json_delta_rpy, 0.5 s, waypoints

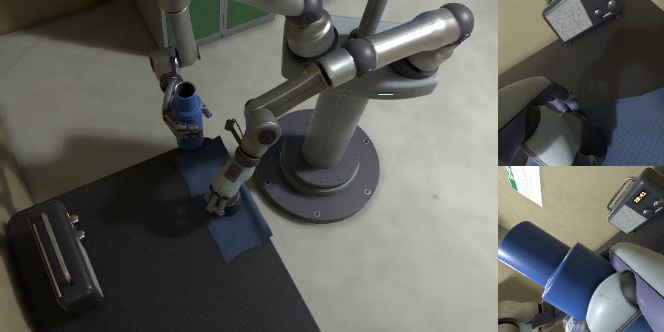R 387 -452 912, 49 86 12, 87 -49 0, 33, tips 17 23 135, 25 78 136, 5 67 136, -14 73 132. L 525 -373 782, -1 -1 -100, -83 56 1, 60, tips 17 -15 137, 26 -87 138, 6 -96 138, -16 -94 134. Camera 1124 -341 2137, -45 2 -89, -9 99 7

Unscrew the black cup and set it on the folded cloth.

{"right": {"position": {"x": 0.0, "y": 0.0, "z": 0.5}, "rotation": {"roll": -0.2, "pitch": 0.1, "yaw": 0.0}, "grip": 0.17, "thumb": {"thumb_x": 2.0, "thumb_y": 30.0, "thumb_z": -8.0}, "index": {"index_x": 1.0, "index_y": -13.6, "index_z": -1.7}, "middle": {"middle_x": 0.0, "middle_y": -4.7, "middle_z": -2.1}, "ring": {"ring_x": -2.0, "ring_y": -3.4, "ring_z": -0.5}}, "left": {"position": {"x": -0.1, "y": 0.2, "z": -0.8}, "rotation": {"roll": 0.0, "pitch": 0.1, "yaw": 0.0}, "grip": 0.73, "thumb": {"thumb_x": 0.0, "thumb_y": 11.4, "thumb_z": -0.1}, "index": {"index_x": 1.2, "index_y": -11.7, "index_z": 0.0}, "middle": {"middle_x": 0.0, "middle_y": -10.6, "middle_z": 0.0}, "ring": {"ring_x": -1.2, "ring_y": -10.8, "ring_z": 0.0}}}
